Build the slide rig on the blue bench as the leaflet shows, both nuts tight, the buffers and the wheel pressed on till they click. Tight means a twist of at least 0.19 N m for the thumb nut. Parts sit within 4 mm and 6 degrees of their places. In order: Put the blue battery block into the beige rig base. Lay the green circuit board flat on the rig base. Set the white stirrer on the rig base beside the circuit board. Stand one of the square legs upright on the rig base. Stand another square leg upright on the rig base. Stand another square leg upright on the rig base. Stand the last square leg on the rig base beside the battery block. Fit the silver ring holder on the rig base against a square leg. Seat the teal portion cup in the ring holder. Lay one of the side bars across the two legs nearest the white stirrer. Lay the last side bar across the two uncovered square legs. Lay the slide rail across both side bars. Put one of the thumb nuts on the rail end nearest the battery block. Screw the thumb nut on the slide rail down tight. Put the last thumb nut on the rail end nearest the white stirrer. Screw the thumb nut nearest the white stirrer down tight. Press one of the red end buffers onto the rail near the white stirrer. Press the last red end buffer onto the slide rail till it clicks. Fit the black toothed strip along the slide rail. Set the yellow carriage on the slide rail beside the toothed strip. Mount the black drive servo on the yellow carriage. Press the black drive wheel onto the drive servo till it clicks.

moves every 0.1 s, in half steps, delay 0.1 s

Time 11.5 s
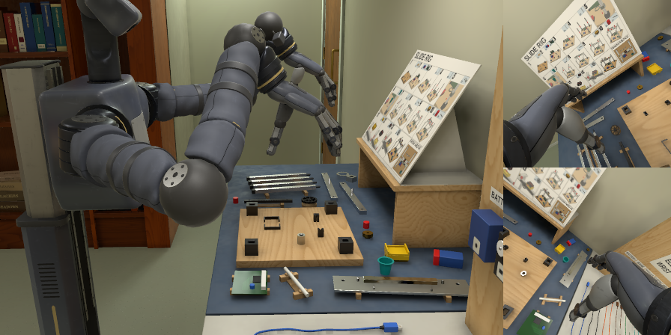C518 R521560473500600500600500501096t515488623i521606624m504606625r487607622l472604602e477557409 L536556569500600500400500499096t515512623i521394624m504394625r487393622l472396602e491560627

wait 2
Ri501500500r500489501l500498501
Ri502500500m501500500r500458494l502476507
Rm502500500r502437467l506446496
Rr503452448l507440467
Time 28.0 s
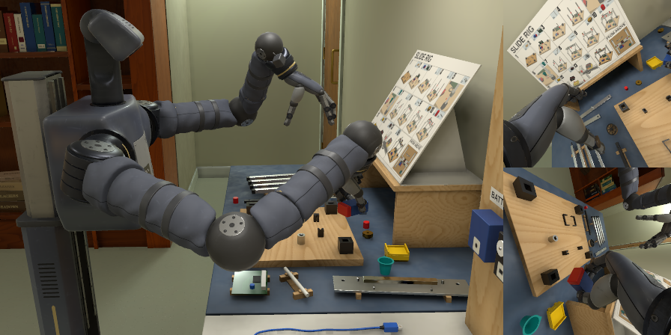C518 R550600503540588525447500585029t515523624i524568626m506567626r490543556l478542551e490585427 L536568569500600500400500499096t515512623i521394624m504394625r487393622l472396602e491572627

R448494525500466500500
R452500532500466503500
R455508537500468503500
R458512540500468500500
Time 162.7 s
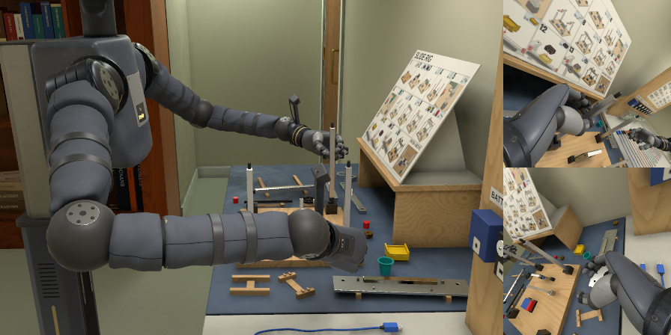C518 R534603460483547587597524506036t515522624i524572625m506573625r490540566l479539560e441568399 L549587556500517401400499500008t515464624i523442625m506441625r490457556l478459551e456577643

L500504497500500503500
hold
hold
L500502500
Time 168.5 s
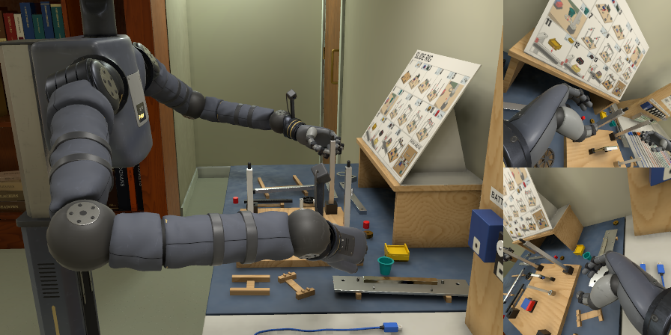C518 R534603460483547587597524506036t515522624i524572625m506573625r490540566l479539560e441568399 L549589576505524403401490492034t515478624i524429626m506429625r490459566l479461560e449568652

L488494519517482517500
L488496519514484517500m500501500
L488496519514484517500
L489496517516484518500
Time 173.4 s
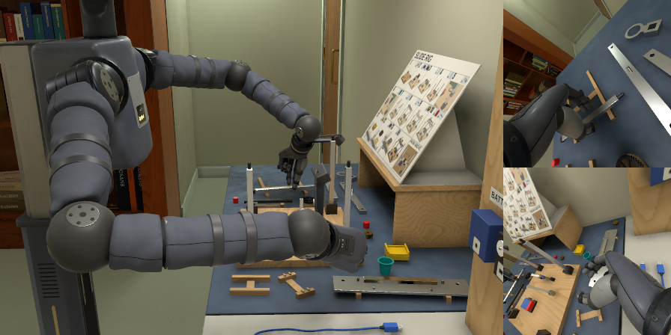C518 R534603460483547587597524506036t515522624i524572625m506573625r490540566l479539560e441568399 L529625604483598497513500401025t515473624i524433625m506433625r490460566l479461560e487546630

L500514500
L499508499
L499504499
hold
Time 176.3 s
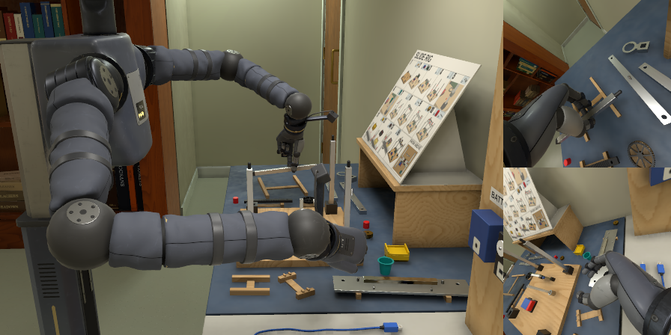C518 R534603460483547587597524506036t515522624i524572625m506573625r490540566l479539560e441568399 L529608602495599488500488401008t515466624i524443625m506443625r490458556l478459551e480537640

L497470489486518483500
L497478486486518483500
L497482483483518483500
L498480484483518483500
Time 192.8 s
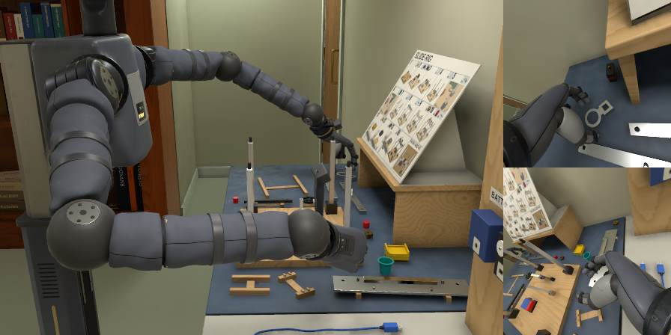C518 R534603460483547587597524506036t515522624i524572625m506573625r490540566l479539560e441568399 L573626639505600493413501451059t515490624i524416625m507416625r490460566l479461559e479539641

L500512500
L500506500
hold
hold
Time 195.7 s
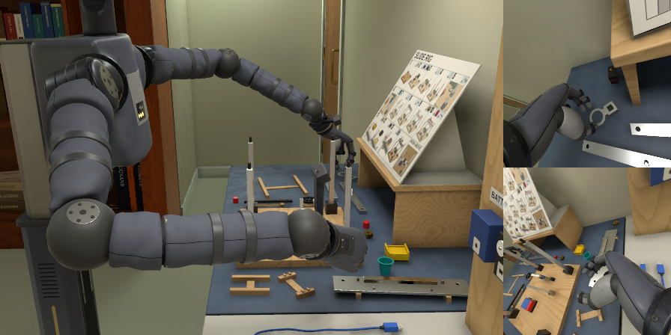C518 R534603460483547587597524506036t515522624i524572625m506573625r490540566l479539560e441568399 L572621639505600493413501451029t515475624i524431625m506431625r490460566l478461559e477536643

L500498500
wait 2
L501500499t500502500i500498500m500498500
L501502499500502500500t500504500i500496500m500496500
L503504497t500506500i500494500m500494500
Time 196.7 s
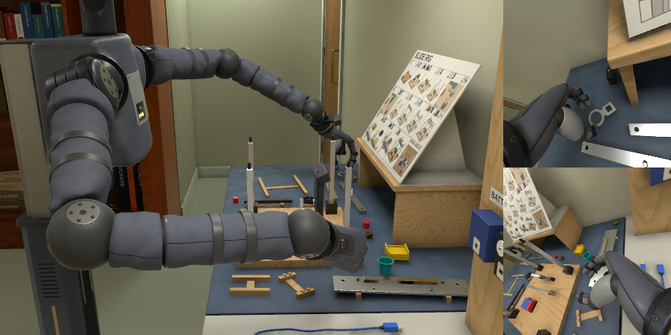C518 R534603460483547587597524506036t515522624i524572625m506573625r490540566l479539560e441568399 L573622638505600493411501454045t515483624i524423625m506423625r490460566l478461559e478537642

L503502497500502500500t500503500i500497500m500497500
L501502499500502500500t500505500i500495500m500495500
L500502497
Lm500498500
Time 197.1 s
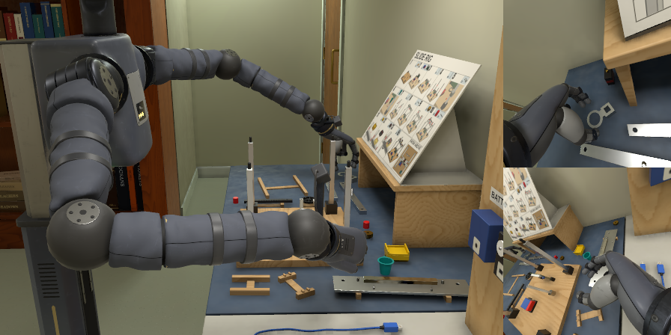C518 R534603460483547587597524506036t515522624i524572625m506573625r490540566l479539560e441568399 L574622637505600493411501455056t515488624i524418625m506418625r490460566l478461559e479537642

hold
hold
L500504500
L500512500
L500518500
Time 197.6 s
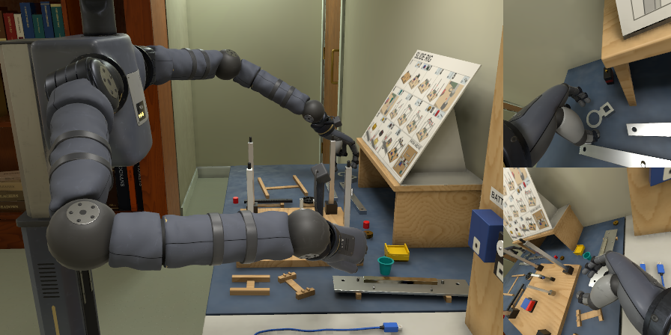C518 R534603460483547587597524506036t515522624i524572625m506573625r490540566l479539560e441568399 L574623637505600493411501455058t515490624i524417625m506417625r490460566l478461559e479538641

L500522500
L501522501
L500516503
L499512501
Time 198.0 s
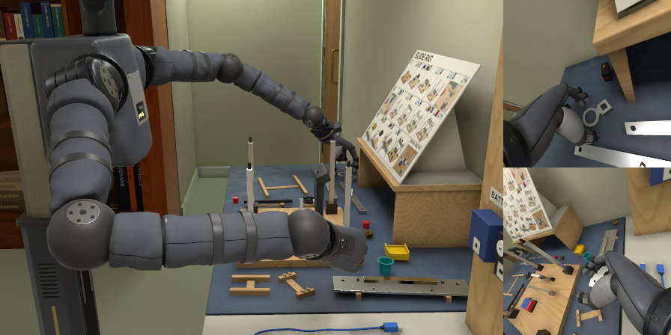C518 R534603460483547587597524506036t515522624i524572625m506573625r490540566l479539560e441568399 L574627637505600493411501455058t515490624i524417625m506417625r490460566l478461559e480541640

L500510500
L500504500
hold
hold
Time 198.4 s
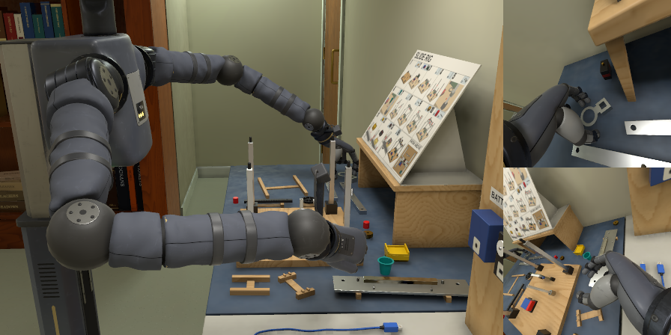C518 R534603460483547587597524506036t515522624i524572625m506573625r490540566l479539560e441568399 L574629637505600493411501455058t515490624i524417625m506417625r490460566l478461559e480542640

hold
Lt500495500i500504500m500504500
Lt500488500i500512500m500512500
Lt500495500i500502500m500502500
Li500502500m500502500
Lt500497500i500504500m500504500
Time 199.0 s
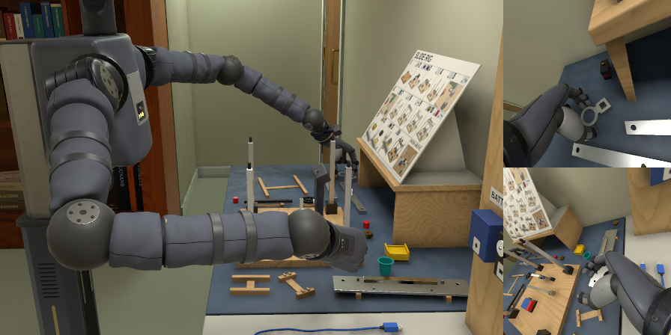C518 R534603460483547587597524506036t515522624i524572625m506573625r490540566l479539560e441568399 L574629637505600493411501455045t515482624i524423626m506423626r490460566l478461559e480542640

hold
Lt500496500i500504500
Lt500497499i500502499m500502499
Lt501492499i500505499m500504499r500500498l501499498
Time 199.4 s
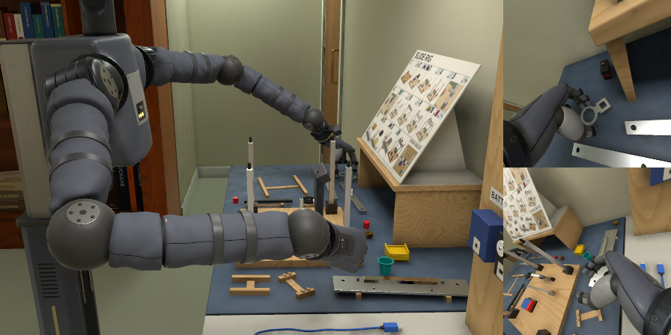C518 R534603460483547587597524506036t515522624i524572625m506573625r490540566l479539560e441568399 L574629637505600493411501455037t515479624i524428626m506428625r490460566l478461559e480542640

Lt501492499m500504499r500500497
Lr500500497l501500497
Lr500500497l500500498
Lt499500500i500499500m500499500r500500497l500500498
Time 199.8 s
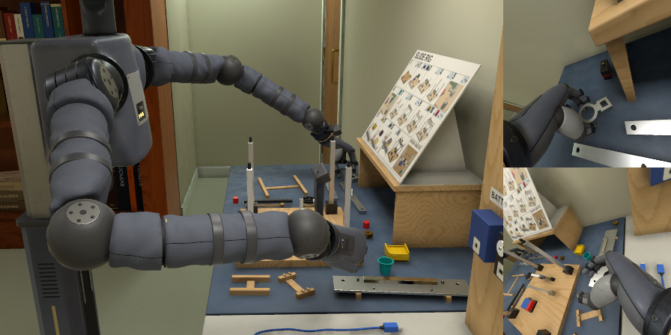C518 R534603460483547587597524506036t515522624i524572625m506573625r490540566l479539560e441568399 L574629637505600493411501455025t516472623i524432625m506432624r490460563l479461556e480542640

Lt499502500l500499498
Lt500503501i500498501m500498501r500499499l500499499
Lt500503501r500499500l500500501
L500498500i500499500r500500502
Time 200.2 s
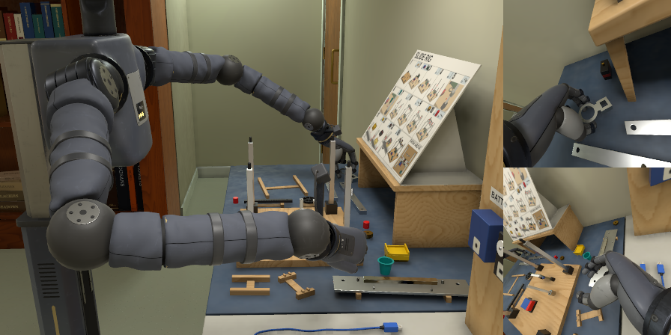C518 R534603460483547587597524506036t515522624i524572625m506573625r490540566l479539560e441568399 L574629637505600493411501455029t515474624i524430625m506430625r490459560l479460554e480542640

L500496500t500502500m500499500l500501502
L500492500r500500502l500500502
L500490500r500500502l500500502
L499490501
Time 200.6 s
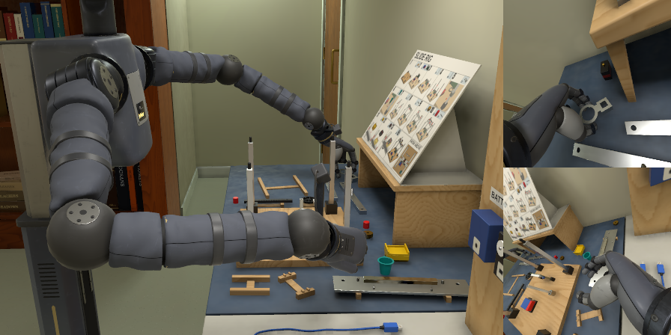C518 R534603460483547587597524506036t515522624i524572625m506573625r490540566l479539560e441568399 L574628637505600493411501455032t515476624i524430625m506429625r490459563l479460557e480541640

L499490501
L500490500
L501490499r500500501
L500490500l500500501
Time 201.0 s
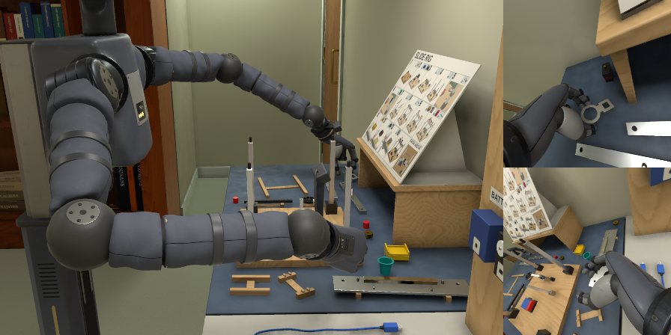C518 R534603460483547587597524506036t515522624i524572625m506573625r490540566l479539560e441568399 L574626637505600493411501455032t515477624i524430625m506429625r490459564l479460558e479540641

L500492500i500499500
L500494500
L499496499
hold
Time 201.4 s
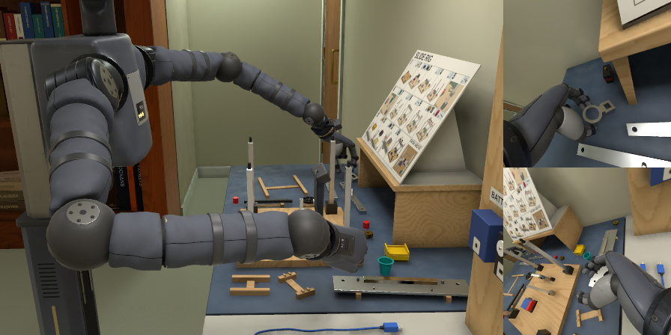C518 R534603460483547587597524506036t515522624i524572625m506573625r490540566l479539560e441568399 L574624637505600493411501455033t515477624i524429625m506429625r490459565l478460559e479539641

L500498500
hold
hold
L500502500e503496497
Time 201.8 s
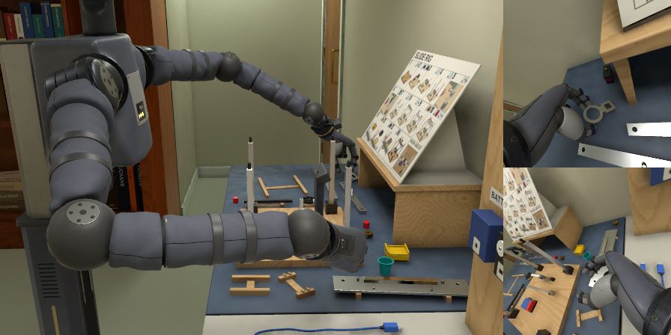C518 R534603460483547587597524506036t515522624i524572625m506573625r490540566l479539560e441568399 L574624637505600493411501455033t515477624i524429625m506429625r490459565l478460559e479539641

L500506500e504496496
L499510499t500501500
L499512499t500502500i500499500m500499500r500500501l500501501
L500512500m500498500
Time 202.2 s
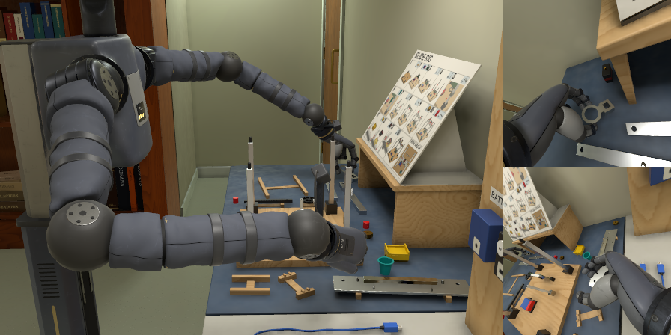C518 R534603460483547587597524506036t515522624i524572625m506573625r490540566l479539560e441568399 L574626637505600493411501455034t515477624i524428625m506429625r490459565l478461559e480539640

L500512503t500502500i500499500
L500510500
L500508497
L500504500
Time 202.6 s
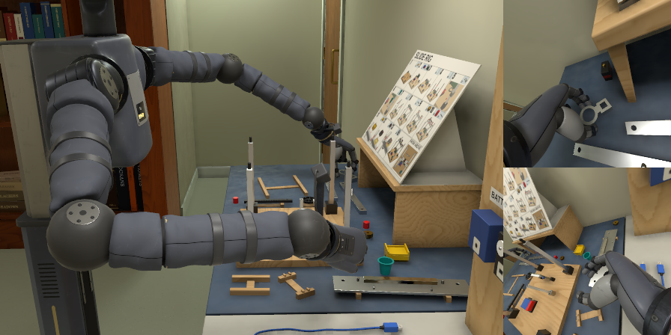C518 R534603460483547587597524506036t515522624i524572625m506573625r490540566l479539560e441568399 L574628637505600493411501455037t515479624i524427625m506427625r490459566l478461560e480541640

L499502501
hold
hold
hold
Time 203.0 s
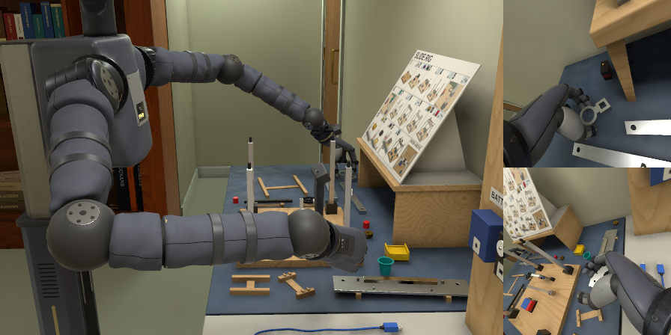C518 R534603460483547587597524506036t515522624i524572625m506573625r490540566l479539560e441568399 L574628637505600493411501455037t515479624i524427625m506427625r490459566l478461560e480541640

L500500500t500503500i500497500m500497500
hold
hold
L500500500
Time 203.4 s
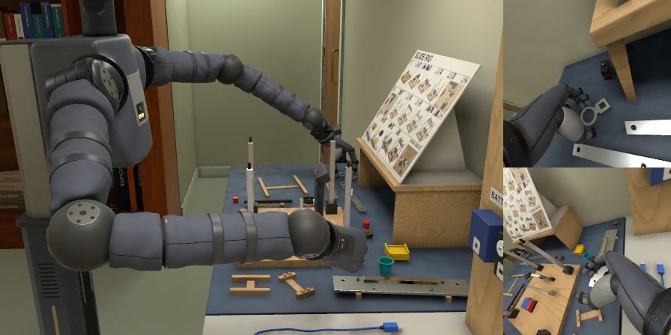C518 R534603460483547587597524506036t515522624i524572625m506573625r490540566l479539560e441568399 L574629637505600493411501455043t515482624i524424625m506424625r490459566l478461560e480541640

Lt500503500i500497500m500497500
L500502500
hold
hold
Lt500503500i500497500m500497500
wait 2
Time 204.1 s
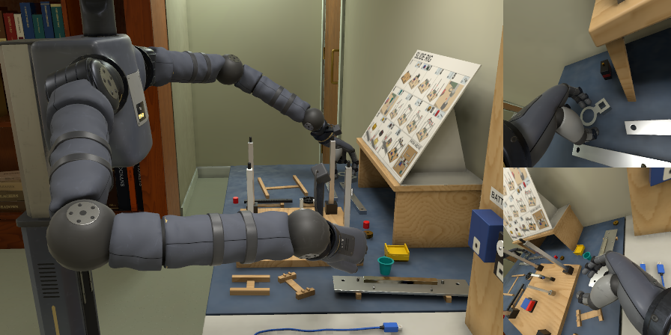C518 R534603460483547587597524506036t515522624i524572625m506573625r490540566l479539560e441568399 L574629637505600493411501455051t514486624i524420625m507420625r490459566l478461560e480541640

hold
Lt501503500i500497500m500497500
L500502500
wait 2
Lt500503500i500497500m500497500
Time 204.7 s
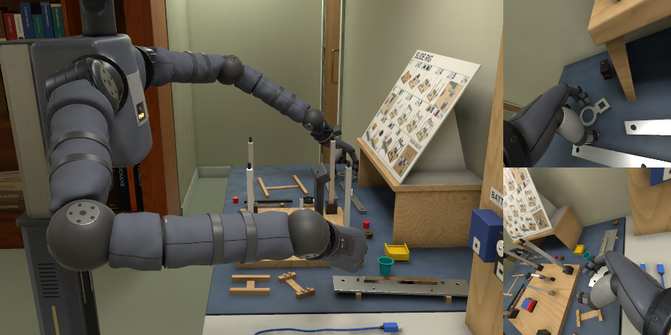C518 R534603460483547587597524506036t515522624i524572625m506573625r490540566l479539560e441568399 L574629637505600493411501455059t515490624i524416625m507416625r490459566l478461560e480541639

L500500500
L500502500
hold
Lt500501500
hold
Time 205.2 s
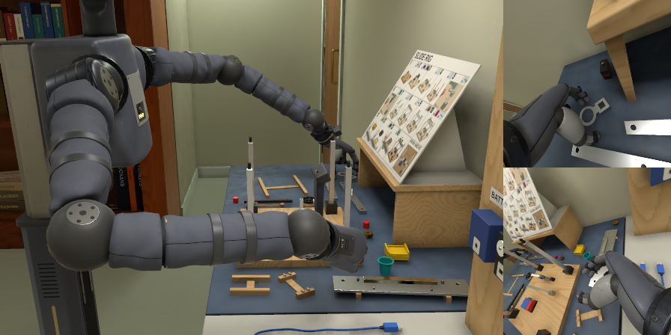C518 R534603460483547587597524506036t515522624i524572625m506573625r490540566l479539560e441568399 L574629637505600493411501455064t515493624i524414625m507414625r490459566l478461560e480541639

hold
L500492500
L499486501
L499480501
L500476500
L500474500
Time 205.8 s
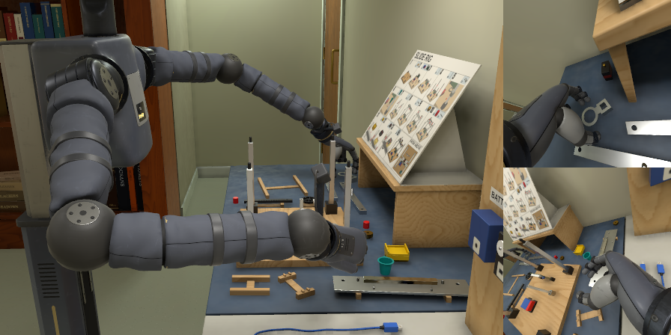C518 R534603460483547587597524506036t515522624i524572625m506573625r490540566l479539560e441568399 L574626638505600493411501455064t515493624i524414625m507414625r490459566l478461560e479539641

L499476501
L500482497494498497500
L503486494489496495500
L503490494486494492500
